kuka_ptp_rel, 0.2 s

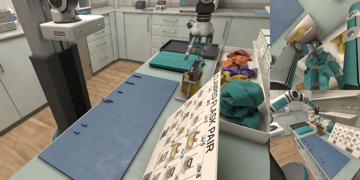R joints -6 57 62 -1 59 20, 761 73 203, 5 -1 -100, 97 -23 5, 12, tips 0 -13 145, 97 -32 142, 9 11 146, -9 12 146, -100 -32 140. Torso joints 730. Base. Camera 739 -759 496, -31 78 -54, 94 35 -4

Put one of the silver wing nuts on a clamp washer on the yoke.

PTP_REL {A1 0.02, A2 0.40, A3 -0.17, A4 0.00, A5 -0.23, A6 -0.02}
GRIP(0.0)
